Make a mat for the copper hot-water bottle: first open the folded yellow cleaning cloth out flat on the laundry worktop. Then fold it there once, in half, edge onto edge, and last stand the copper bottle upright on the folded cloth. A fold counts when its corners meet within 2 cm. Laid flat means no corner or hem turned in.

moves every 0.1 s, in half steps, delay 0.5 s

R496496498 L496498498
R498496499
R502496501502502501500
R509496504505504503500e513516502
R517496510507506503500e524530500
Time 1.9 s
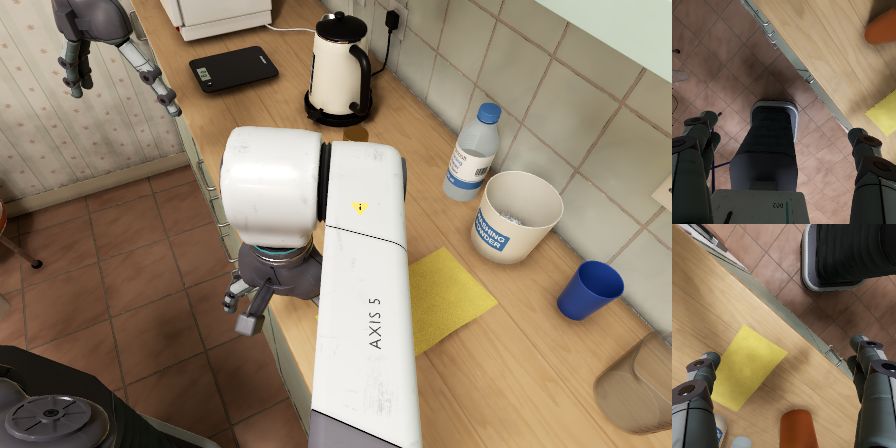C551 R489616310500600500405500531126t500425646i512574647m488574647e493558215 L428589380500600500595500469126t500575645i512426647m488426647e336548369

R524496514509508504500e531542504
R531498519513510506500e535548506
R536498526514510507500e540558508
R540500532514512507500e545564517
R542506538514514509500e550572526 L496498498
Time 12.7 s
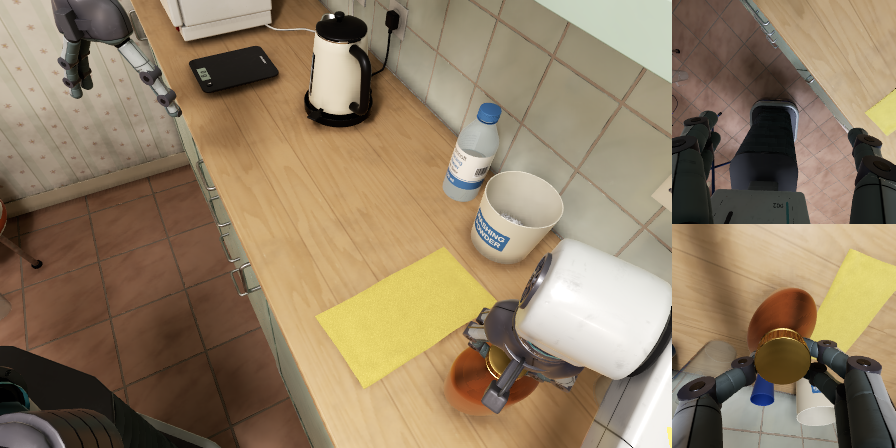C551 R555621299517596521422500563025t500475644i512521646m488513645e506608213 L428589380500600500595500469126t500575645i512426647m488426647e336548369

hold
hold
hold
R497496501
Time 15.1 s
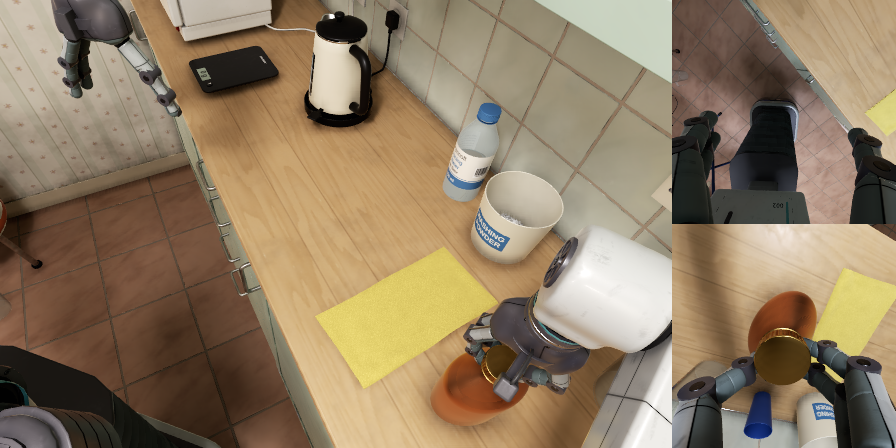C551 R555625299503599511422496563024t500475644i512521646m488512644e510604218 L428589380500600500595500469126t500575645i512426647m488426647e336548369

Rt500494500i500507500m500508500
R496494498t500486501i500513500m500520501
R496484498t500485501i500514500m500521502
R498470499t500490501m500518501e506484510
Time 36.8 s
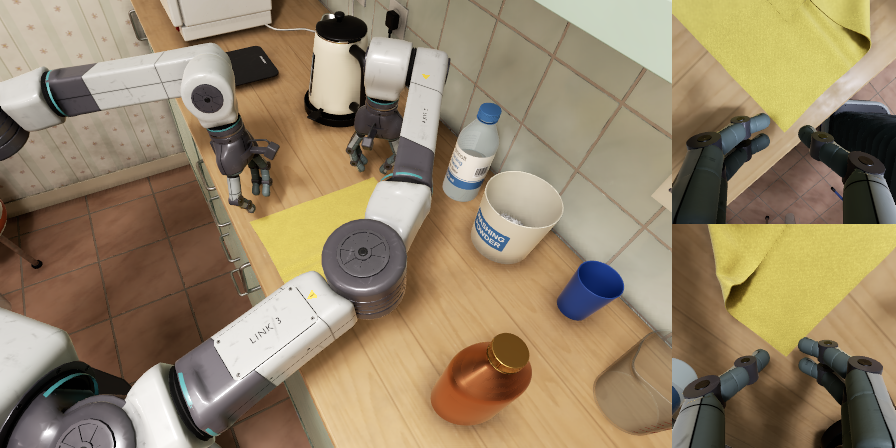C551 R524655414500600501405500532029t500477645i512522646m488522647e512612321 L465654389519598492468498405029t500523645i512478647m488478647e361611388

hold
hold
R495502496500500500500
L499504502
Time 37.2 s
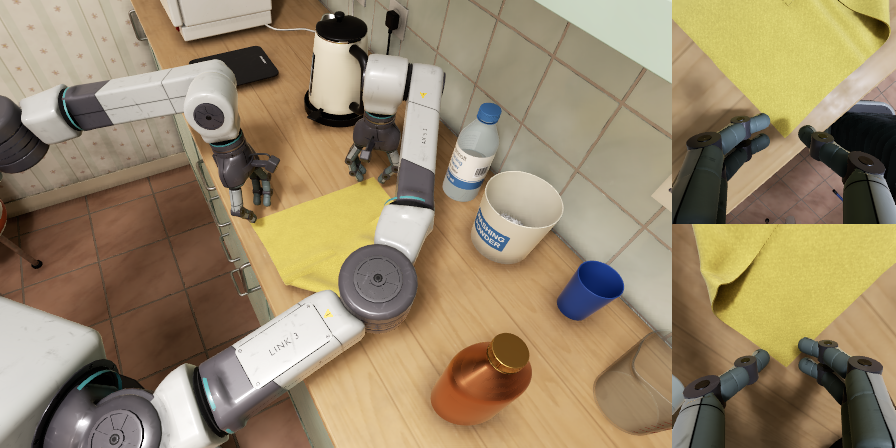C551 R524661414501600501405501532029t500477645i512522646m488522647e517624321 L465660388520598493469499405029t500523645i512478647m488478647e361622393

R499506502 L502504501501500503500
R498512499 L504510495504500511500
R499522497497500501500 L511518487507500519500
R500530496 L517526484509500527500
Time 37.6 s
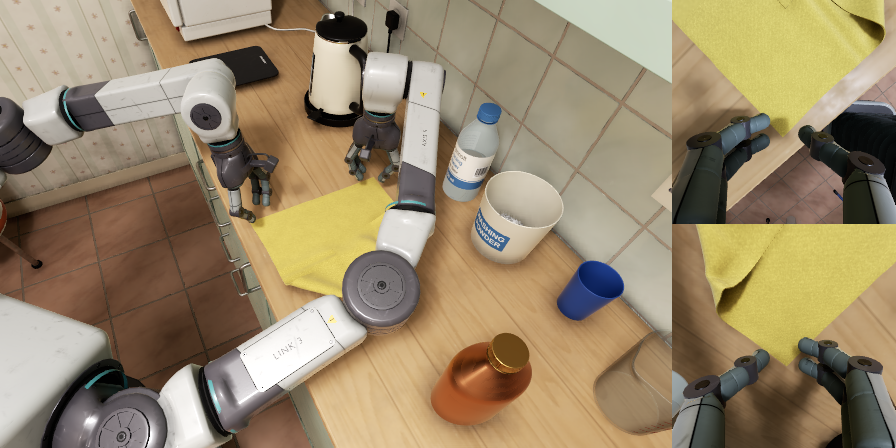C551 R524659413501600502405500532029t500477645i512522646m488522647e517625321 L465658387520598493469500405029t500523645i512478647m488478647e361621393

R501532498 L519530484508500524500
R498526499 L511530490506500516500
R496518498 L502524496504500506500
R495510497 L496518498
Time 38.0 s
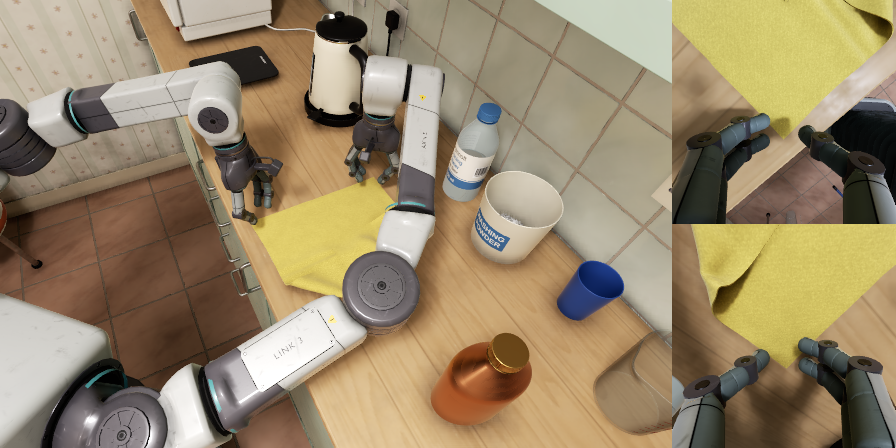C551 R524662413501600501405500532029t500477645i512522646m488522647e517626321 L466661387513599495469499405029t500523645i512478647m488478647e366621390

R496506498 L496512498
R498506499499500502500
hold
hold
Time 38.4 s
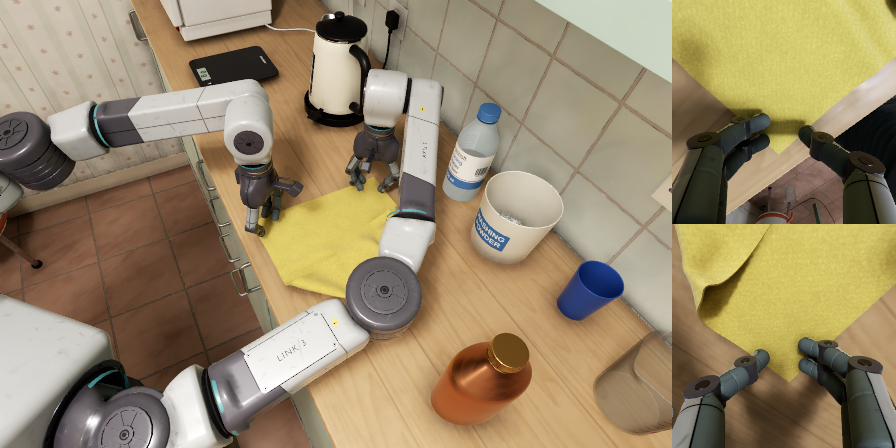C551 R525668413500600500405500532029t500477645i512522646m488522647e518628320 L469666385500600499469500405029t500523645i512478647m488478647e375621384

R496506498t500503500i500497500m500497500 Lt500497500i500504500m500504500
R493506497t500504500i500496500m500496500 L502504501t500496500i500505500m500505500
R490504493 L505504503i500505500m500505500
R488504492t500504500i500496500m500496500 L507502503t500496500i500505500m500505500
